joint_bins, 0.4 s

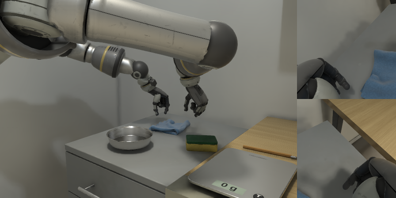R joints 101 45 -85 92 -120 77 -50, 732 -197 812, 15 50 -86, 31 -84 -44, 15, tips 13 19 104, 13 59 105, 5 36 62, -8 34 55, -18 32 50. L joints 107 14 -103 66 58 -44 58, 791 -20 769, -5 -8 -100, -97 22 3, 19, tips 13 -17 104, 13 -61 105, 6 -37 63, -8 -34 56, -18 -33 50. Torso joints 146. Camera -64 -654 1046, 76 62 -20, 63 -77 0

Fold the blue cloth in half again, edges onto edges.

128 128 128 128 128 128 128 48 128 128 128 128 128 128 128 128 128 128 128 128 128 128 128 121 119 128 120 121 127 135 61 128 128 128 128 128 128 128 128 128 128 128 128 128 128 128 128
